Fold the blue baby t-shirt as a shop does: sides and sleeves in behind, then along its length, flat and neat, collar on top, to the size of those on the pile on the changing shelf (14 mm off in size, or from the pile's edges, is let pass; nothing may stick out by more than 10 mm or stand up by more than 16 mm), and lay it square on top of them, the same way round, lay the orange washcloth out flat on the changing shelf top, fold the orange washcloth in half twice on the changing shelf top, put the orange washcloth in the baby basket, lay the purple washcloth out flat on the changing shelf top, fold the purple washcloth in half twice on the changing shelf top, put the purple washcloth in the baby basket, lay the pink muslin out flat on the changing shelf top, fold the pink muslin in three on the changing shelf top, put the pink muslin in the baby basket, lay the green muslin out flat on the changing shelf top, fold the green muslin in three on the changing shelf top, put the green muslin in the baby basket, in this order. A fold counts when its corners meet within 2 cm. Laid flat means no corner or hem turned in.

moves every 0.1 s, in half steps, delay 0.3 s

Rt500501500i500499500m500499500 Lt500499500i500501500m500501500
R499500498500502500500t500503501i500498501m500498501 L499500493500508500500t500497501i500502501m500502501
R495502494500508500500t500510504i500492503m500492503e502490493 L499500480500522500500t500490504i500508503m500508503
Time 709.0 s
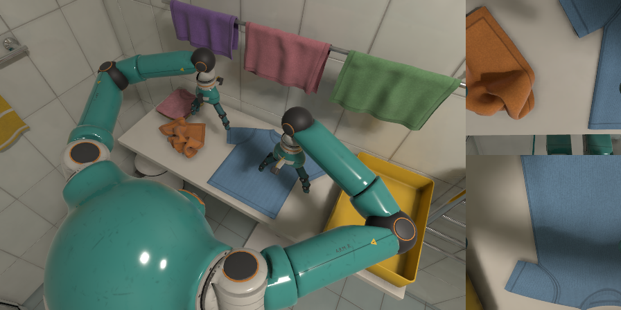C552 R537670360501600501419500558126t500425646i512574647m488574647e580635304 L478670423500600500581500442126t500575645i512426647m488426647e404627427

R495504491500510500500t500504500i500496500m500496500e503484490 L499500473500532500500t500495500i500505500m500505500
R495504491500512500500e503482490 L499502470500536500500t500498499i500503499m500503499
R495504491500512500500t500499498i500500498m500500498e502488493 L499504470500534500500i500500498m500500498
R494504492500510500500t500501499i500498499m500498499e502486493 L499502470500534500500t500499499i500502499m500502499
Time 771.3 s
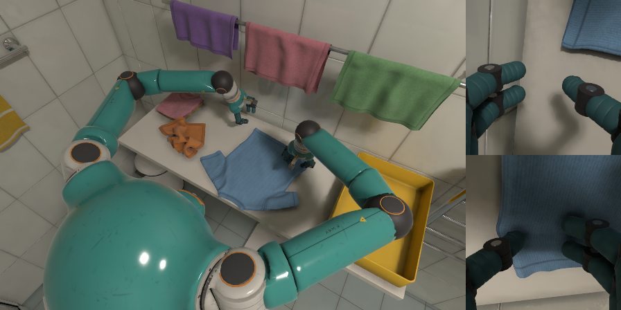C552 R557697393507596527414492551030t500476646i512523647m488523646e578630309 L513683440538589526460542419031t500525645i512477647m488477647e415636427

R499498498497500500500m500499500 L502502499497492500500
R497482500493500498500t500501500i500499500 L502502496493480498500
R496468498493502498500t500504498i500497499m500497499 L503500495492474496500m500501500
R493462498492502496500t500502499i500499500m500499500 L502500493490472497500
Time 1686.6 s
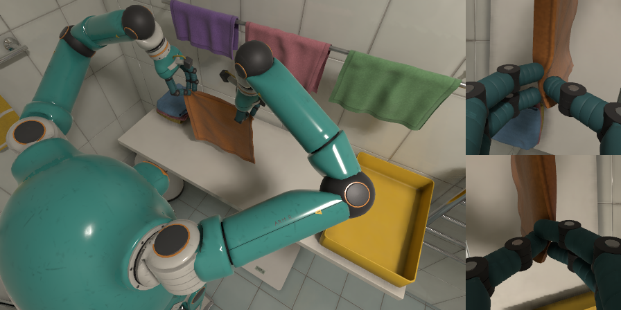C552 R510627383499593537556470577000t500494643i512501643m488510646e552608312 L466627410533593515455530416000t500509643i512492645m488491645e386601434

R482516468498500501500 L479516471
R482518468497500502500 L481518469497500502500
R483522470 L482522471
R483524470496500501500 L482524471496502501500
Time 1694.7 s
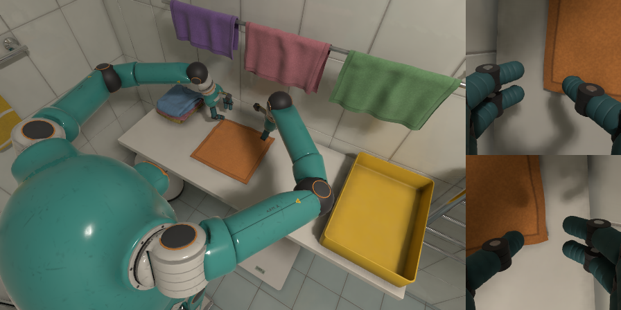C552 R534687422497593536556472578032t500475645i512524647m488524646e544640328 L490687448533593514455529416032t500525645i512476646m488476647e395635434

R503522500493498508500t500504499i500497499m500498499 L500522503488502502500t500496499i500503499m500503499
R501520502497498505500t500499501i500501501m500500501 L501520502491502502500t500501500i500499500m500499500
R501518502495498507500t500502500i500498500m500499500 L500518503493500501500t500501500i500500501m500500501
R501516502495500507500t500498501i500501501m500500501 L501516502493500501500t500502501i500499501m500499501
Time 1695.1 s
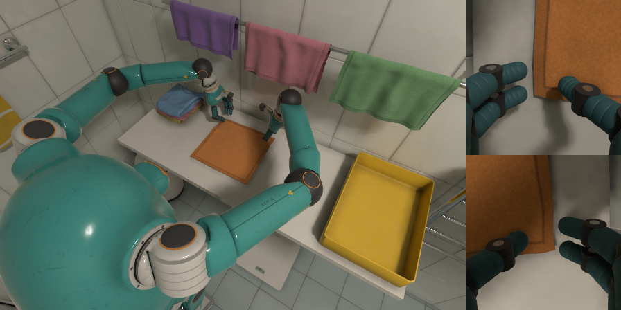C552 R535693423485595526556486582025t500479645i512520646m488521646e541641333 L490692449530595499451514414025t500521645i512479646m488479646e399637433

R501514502497500505500i500501500 L501514502493502501500
hold
hold
R500502500
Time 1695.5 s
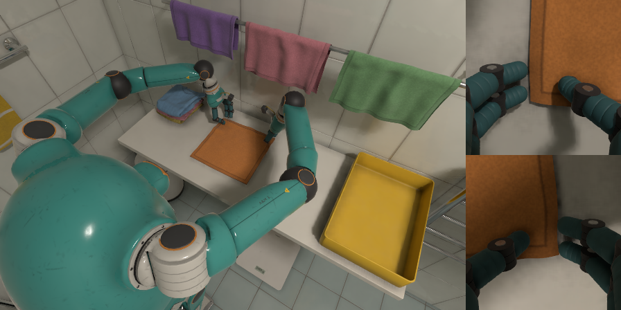C552 R535696423480595523556492582023t500480645i512520646m488521646e538642336 L490696449529595493450509414026t500522645i512479647m488479647e401639432

Rt500498500
Rt500499500 Li500501500m500501500
Rt500504499i500497499m500497499 Lt500496499i500504499m500504499
Rt500508498i500494498m500493498 L499504498t500497500i500504500m500504500
R499500498t500512496i500491497m500490497 Li500502499m500502499
Rt500510497i500492498 L499502498t500494498i500505498m500505498
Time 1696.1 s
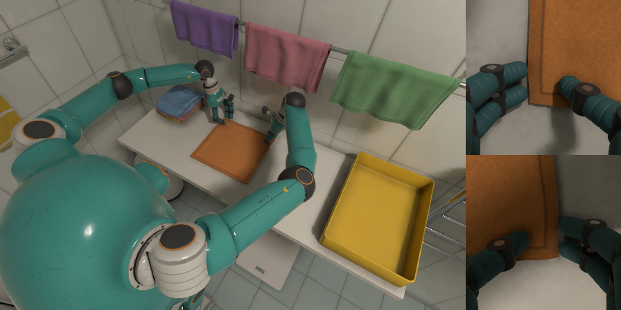C552 R535697423479595522556493583025t500479645i512521647m488521647e538642336 L490697449529595491450507414026t500522645i512479647m488479647e401640432

R500500497t500508498i500493499m500494499 Lt500489496i500509497m500509497
Ri500495499m500495499 L497502500t500489496m500509498
R499500498t500504499i500496499m500495499 Li500506499
R499500498t500505499i500496499m500495499 L499498498t500495499i500505499m500505499
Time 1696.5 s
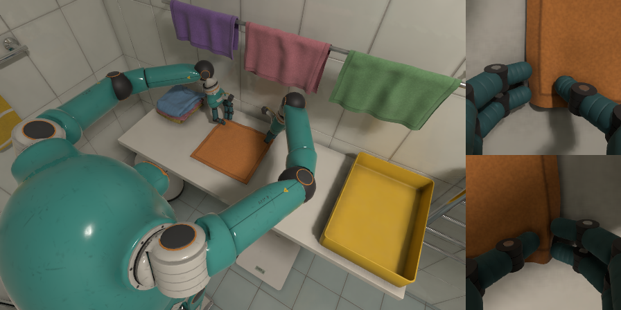C552 R535697423479595522556493583006t500490642i512513644m488512644e538643336 L490697449529595491449507414017t500518645i512483646m488483646e401640432

R499500498
R500500497i500496499 L499500498t500495499i500504499m500505499
R499500496t500506498i500495499m500494498 L498500497t500494498i500505499m500506498
Rm500493498
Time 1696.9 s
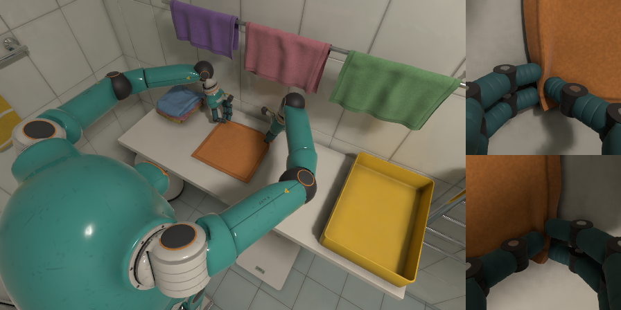C552 R534697422479595522556493583000t500492642i512509644m488510644e538643335 L489697448529595491450507414002t500509642i512491644m488490644e400640432

L500500497t500494498
R499502498t500507497i500495499 L500502497i500505498m500507498
Rm500492498 Lt500493497
R499500498 Li500506498
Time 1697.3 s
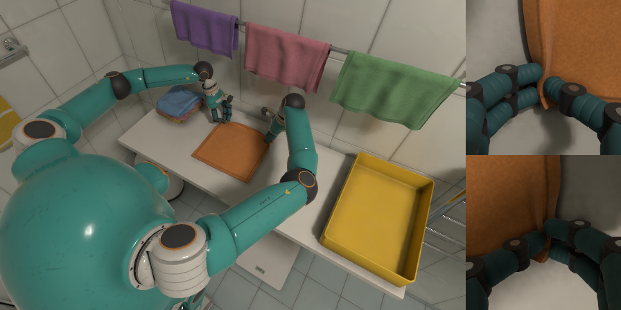C552 R534697422479595523556493583000t500493643i512508644m488510645e539643335 L489697448529595491450507414001t500509643i512491645m488490645e400640433

Ri500495498m500492497
Rt500508497i500494498 Lm500507497
Rm500492497
hold
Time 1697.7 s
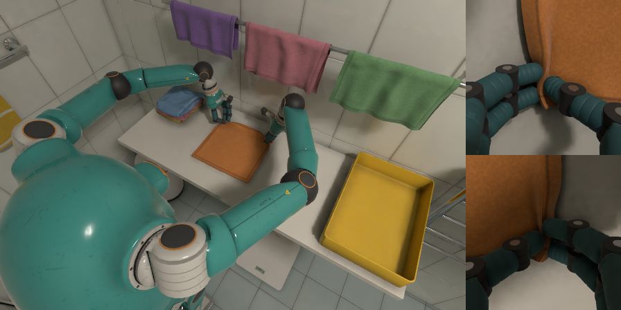C552 R534697421479595523556493583000t500492643i512507645m488509646e539643334 L489697447529595491450507414001t500509643i512492645m488490645e400640433

Rt500509496
Rm500491497 L500500500
R500500500 L500498500
R499492498505498496500i500494498 L499490498506502498500
R496482495512496493500m500491496 L496482495512502493500
R495476494515496490500 L497476492515504490500
R497474492517496489500 L495478491518504491500
R497478492515498490500 L494478492517502492500
R495480491513500490500t500509496i500495498 L494480492514500492500
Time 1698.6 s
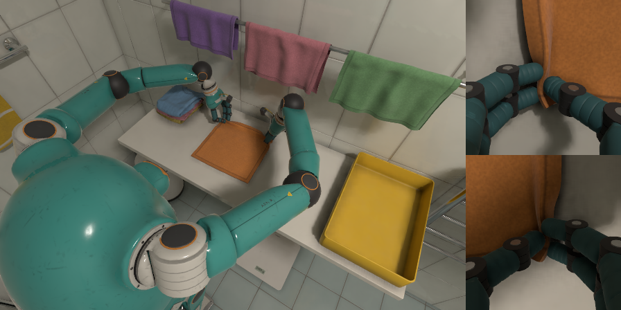C552 R534695421482595527554486583000t500493644i512506645m488509646e542643330 L489695447532595496449514415000t500509643i512492645m488490645e395639434

R493478491511500491500 L495478491512500493500
R492478486512500493500 L493480488513500494500
R493478485514500492500m500491496 L493480485513500494500
R492480486511500491500 L493480485512500493500
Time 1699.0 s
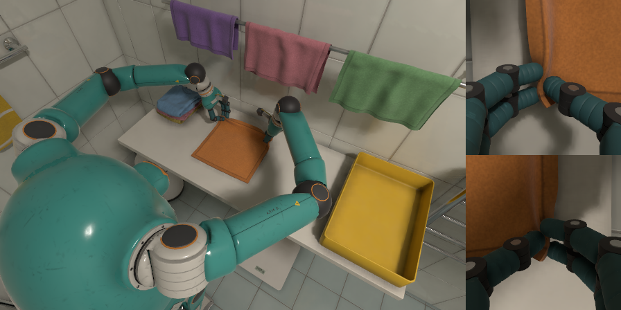C552 R533690420489593536552474582000t500493644i512506645m488509646e545642325 L488690446537593506449526418000t500508643i512492645m488490645e391637435

R494488492506500495500 L495488491
Rt500509496 L496496498502500499500t500493497
hold
hold
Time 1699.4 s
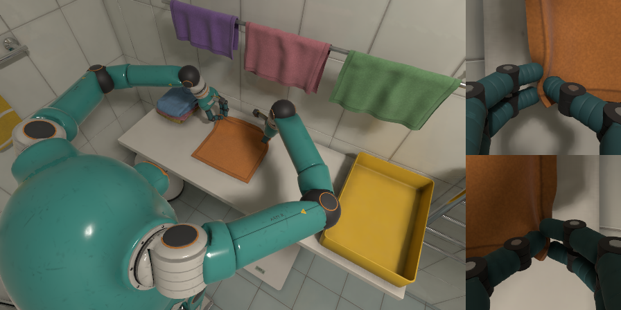C552 R531685417495589545549463579000t500493644i512505644m488509646e549641318 L486685443542589515451537421000t500508643i512492645m488490645e386635436

hold
Rm500490496
R496494495502500499500 L498496494503500500500
R490484487506500495500 L493486485508500497500
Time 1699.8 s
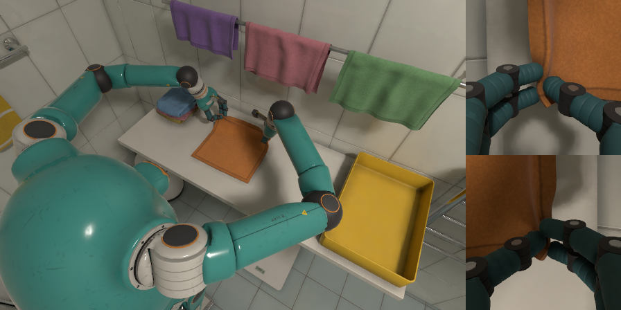C552 R531685417495589545549463579000t500494644i512505644m488509646e549641318 L486685443542589516451537421000t500508643i512492645m488490645e386635436

R487478477509502493500 L487478477511500494500
R484478474509502493500 L484478474511500494500
R483482472509500493500i500495498 L484482474511498494500
R483486472509500493500 L484486474512498496500
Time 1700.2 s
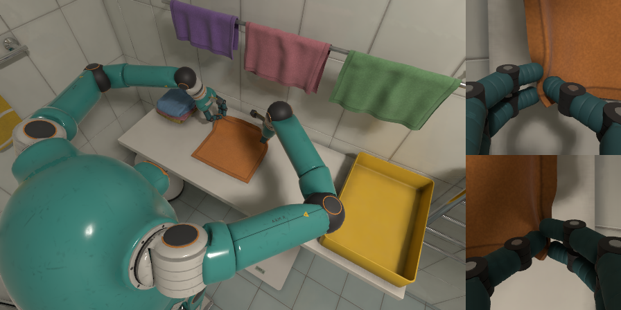C552 R530683414498587549548458577000t500494644i512505644m488509646e550640315 L484682440544587520452542423000t500508643i512492645m488490645e384634436

R485490471509500493500 L483490472510500497500
R481494469509500495500 L482492468509500495500
R481496467508500497500 L481496467508500494500i500506498
R481496467506500495500 L480496465508500497500
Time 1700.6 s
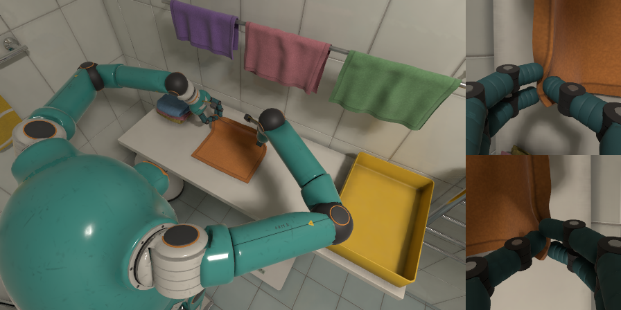C552 R526679409504584555546450573000t500494644i512505644m488510646e553639309 L481679435547584527454550427000t500508643i512492645m488490645e380633436

R480496465506500495500 L481498464508500497500t500493497m500508497
R481498464508500497500 L481500464509500495500
R483502465509500495500 L481502467506500495500
R482506468508500494500 L482504468508500497500
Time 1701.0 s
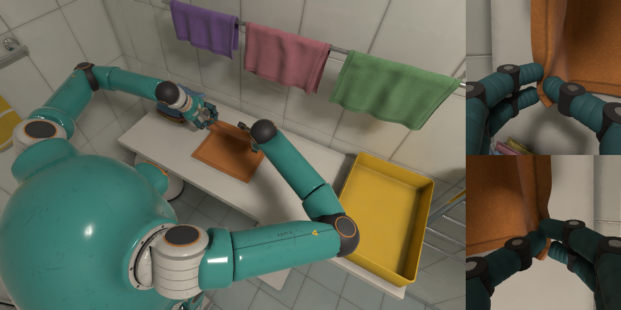C552 R522678402506581559544445571000t500494644i512504644m488510646e554639304 L477678428550581532456555429000t500508643i512492645m488490645e378633436

R482512471506502495500 L483510470508500497500
R482518471506502495500 L483518470509500495500
R482522471508500494500 L483522470509498495500
R483526470508500494500 L483524470508498497500
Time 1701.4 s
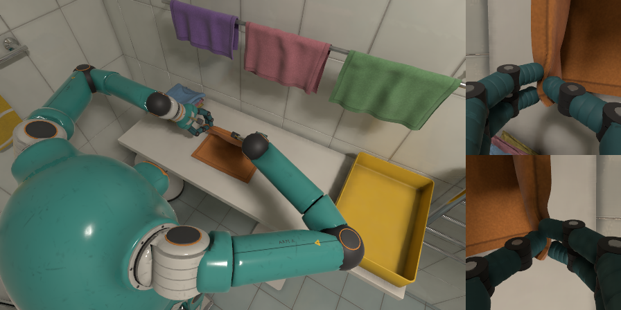C552 R518679395509577564542439567000t500494644i512504644m488510646e555640297 L473679421553577536458561433000t500508643i512492645m488491645e376635436

R485526471506502495500 L485526471509498498500
R484528474503502495500 L484530474
R484532474503502495500 L484532474504500499500
R486534476 L486532476506498498500
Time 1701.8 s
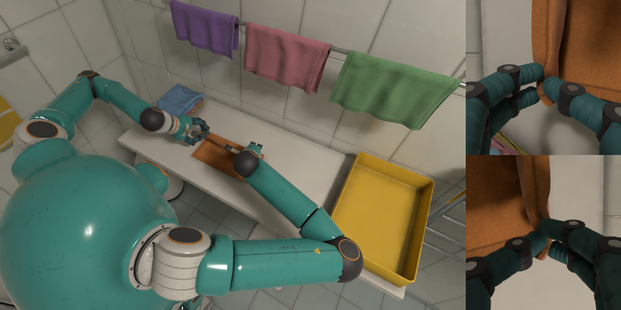C552 R515684389513572568540434563000t500494643i512504644m488510647e554645293 L470683415555573541460566436000t500508643i512492645m488491646e376640435

R487534477502502496500 L487534474504498499500
R491530482 L491532482
R493524488 L493524488
hold
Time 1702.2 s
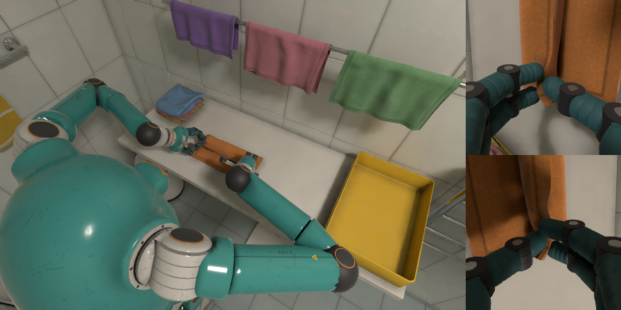C552 R511690384516570569539431561000t500494643i512504644m488510647e553650289 L466690410555570545462569439000t500508643i512492645m488491646e378647433

L499502498
hold
hold
R500502497495500504500 L499502498495500504500
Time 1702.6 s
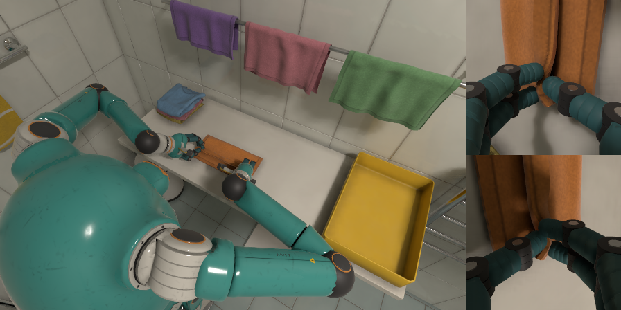C552 R510694382517570569538430561000t500494643i512504644m488510647e552654287 L465694407555570545462569439000t500508643i512492645m488491646e378652432

R501502492491500507500 L496502495491500507500
R501500492488500507500 L496500495488500507500
R501498494488500507500 L498498497488500507500
R502498496488500507500t500505498i500499500m500492497 L499498498489500506500t500495498i500504498m500505498
R502498499488500507500t500497500i500505501m500499499 L499496498489500506500t500503501i500497500m500499500
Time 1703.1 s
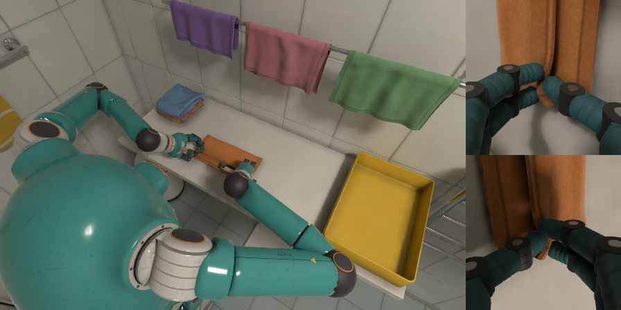C552 R510694380514574566541435564000t500494643i512504644m488510647e552653287 L465694407552574542460565436000t500508643i512492645m488491646e378651432

R500496500489500506500t500490502i500510502m500505500 L499496498489500506500t500508502i500493501m500495501
R499494498489500506500t500492502i500508502m500504500 L500494500489500506500t500509502i500492501m500493501
R499494498489500506500t500488501i500511501m500509500 L500496500491500507500t500510502i500491502m500491501
R499494498489500506500t500495500i500505500m500504500 L499496498489500509500t500505501i500495501m500495500
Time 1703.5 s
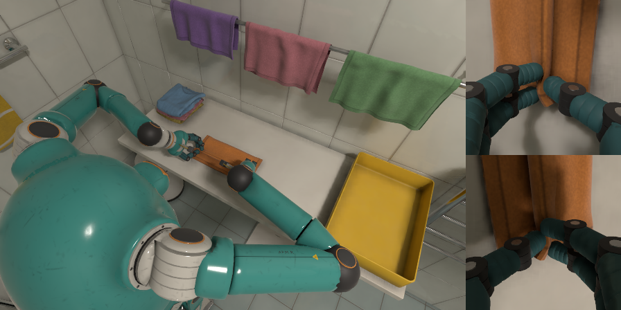C552 R510694380510580559544443570002t500491644i512509645m488510646e553649290 L464694406549580535457557430005t500511644i512490645m488489646e378647433

R496498495488498507500t500494500i500506500m500506500 L496496495488500507500t500504500i500496500m500496500
R494500492486498508500i500504500m500504500 L494498492488500507500t500503500i500497500m500497500
R493500488486500508500t500497500 L493500488486500508500
R490500485486500508500t500497500i500503500m500503500 L492502483486500508500t500502500i500497500m500498500
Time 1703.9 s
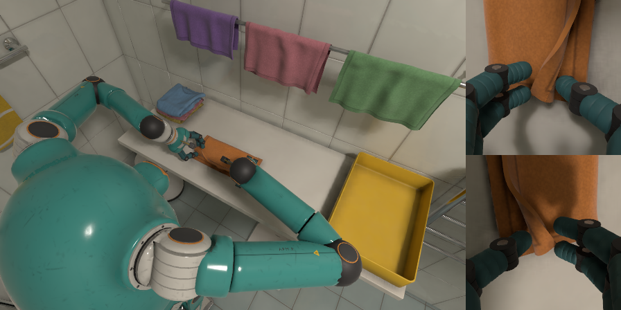C552 R510693379507584553546450573018t500481645i512517646m488517646e554647291 L464693406544585529454550426021t500519646i512482647m488482647e378645434

R490502485486500508500t500498500 L490502485486500508500
R492500486486500508500 L493500488486500508500m500499500
R494488489488500507500 L495490491488500507500
R497476492488500507500 L497476492488500507500
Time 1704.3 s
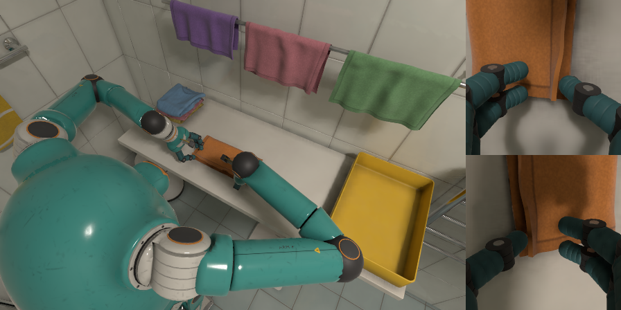C552 R508694376500590543549462579027t500477645i512521646m488521646e554644293 L462693402538590520451538422027t500523645i512479647m488479647e378644434

R498460497489500509500 L496460495488500507500
R498452497491500507500 L498452497488500507500
R499468498492500503500 L499468498
hold
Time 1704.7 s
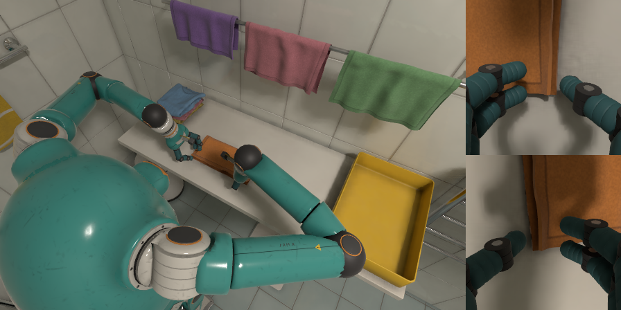C552 R507690374496593536551471581028t500477645i512522646m488522646e555642294 L461690400534593512449529419028t500523645i512478647m488478647e378641435

L500500500
R500500500
hold
hold
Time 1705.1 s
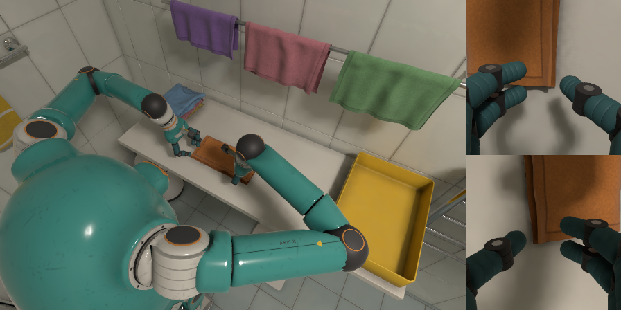C552 R506685373494595532552476582028t500477645i512522646m488522646e555638296 L460685400531595508448524418028t500523645i512478647m488478647e379637436

R534488488500502503500 L531494493494470505500t500501500m500499500e550496499
R565476476497502505500 L561490490486440508500
R580470469497502505500 L576486486485428510500
R578476469495504507500 L573490485486428511500i500499500
R573476467495504504500 L570486488486428511500
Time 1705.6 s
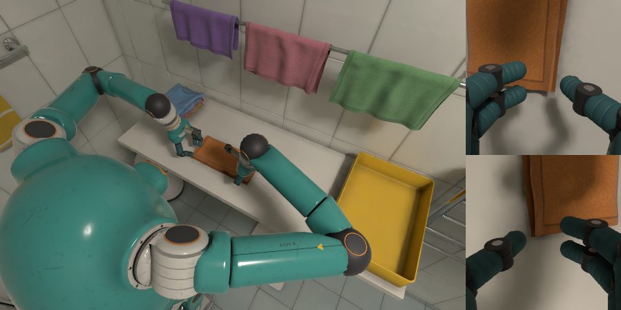C552 R513682371492595531553477582028t500477645i512522646m488522646e556634289 L466683399527596510467519408029t500523645i512478647m488478647e389637435

R571480467495502504500 L571490487486428511500
R571482464495502504500 L582504481490428510500e600484459
R570484462 L593518472496428511500i500501500e610476446
R568486461498500501500 L597524471500428513500e610484430
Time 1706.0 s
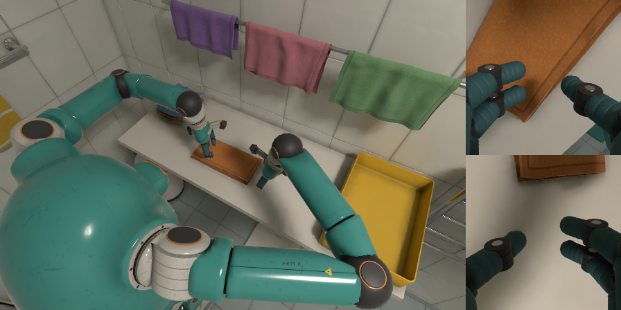C552 R527677364490595528555482581028t500477645i512522646m488522646e556628279 L479681396514599510512508401029t500524645i512477647m488477647e406637431

R567488462498498501500 L597526471500428513500t500499500m500501500e606494415
R560492463 L588524473500432510500e594484412
R552494466497500500500 L581522476501440507500e581480412
R540494473497500500500 L563516483499454506500
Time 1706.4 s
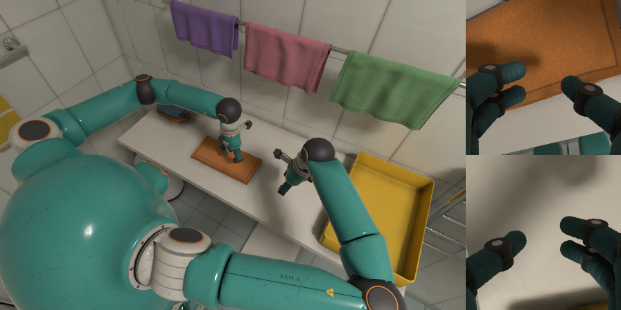C552 R542674356488596526556485582028t500477645i512522646m488522646e555621268 L499685390498599510560509421029t500524645i512478647m488477647e429634419

R518498488 L529510492500476503500
hold
R498500501
hold
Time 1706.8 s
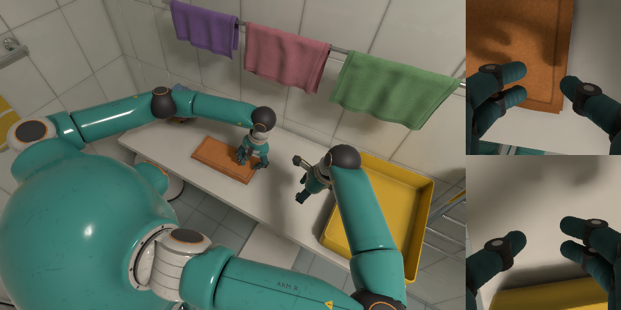C552 R551673349487596525555487582028t500477645i512522646m488522646e552616261 L514689385487599507585514450028t500523645i512478647m488478647e447631400

hold
L502510499
L502520499
L500524497
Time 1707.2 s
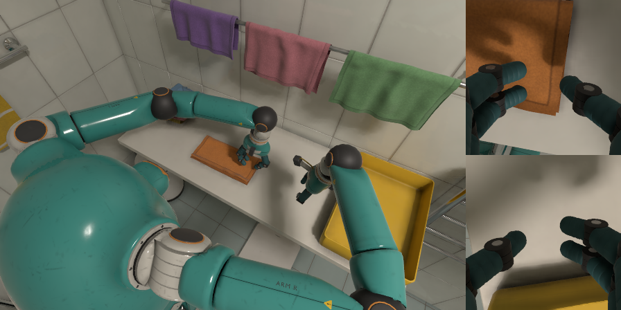C552 R551673349487596525555486582028t500477645i512522646m488522646e552616261 L514689385488599507586514451028t500523645i512478647m488478647e448631399

L502522499
L502520499
L502518499
L500514500
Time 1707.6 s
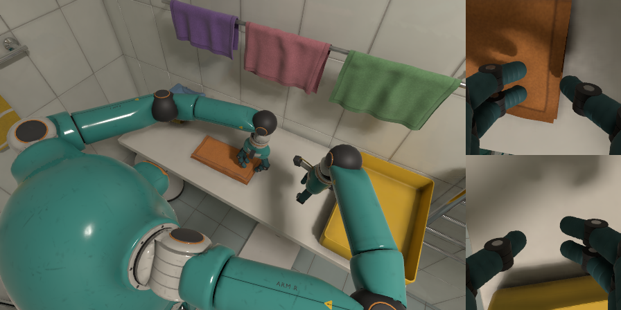C552 R551673349487596524555487582028t500477645i512522646m488522646e552616261 L514693385488599507586514451028t500523645i512478647m488478647e448632398

L500512500
hold
hold
hold
